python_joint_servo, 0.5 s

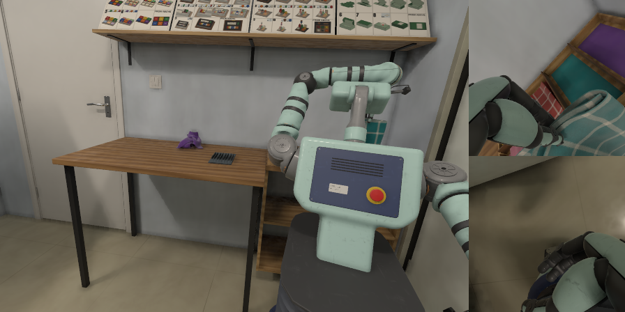R joints -40 17 -8 100 106 -18 60, 134 -265 397, 78 55 -31, -15 -31 -94, 33, tips 13 16 104, 18 62 105, 3 62 105. L joints 169 32 -83 85 152 -127 143, 443 -88 1075, 1 1 -100, -98 -21 -1, 0, tips 10 -33 106, 14 -45 106, 4 -45 106. Torso joints 53. Base. Camera -675 125 1158, 91 31 -27, 34 -94 6
right.servo_j([-0.706, 0.297, -0.139, 1.744, 1.843, -0.312, 1.044])
right.gripper.move(0.033)
right.move_thumb(0.013, 0.016, 0.104)
right.move_index(0.018, 0.062, 0.105)
right.move_middle(0.003, 0.062, 0.105)
left.servo_j([2.949, 0.565, -1.455, 1.486, 2.650, -2.219, 2.496])
left.gripper.move(0.000)
left.move_thumb(0.010, -0.033, 0.106)
left.move_index(0.014, -0.045, 0.106)
left.move_middle(0.004, -0.045, 0.106)
torso.move(0.053)
base.move(0.000, 0.000, 0.000)

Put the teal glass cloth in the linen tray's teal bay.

right.servo_j([-0.708, 0.294, -0.138, 1.744, 1.843, -0.313, 1.040])
left.servo_j([2.950, 0.569, -1.454, 1.492, 2.651, -2.218, 2.498])
left.move_thumb(0.015, -0.055, 0.097)
left.move_index(0.016, -0.030, 0.101)
left.move_middle(0.004, -0.038, 0.103)
base.move(0.026, -0.025, -0.021)
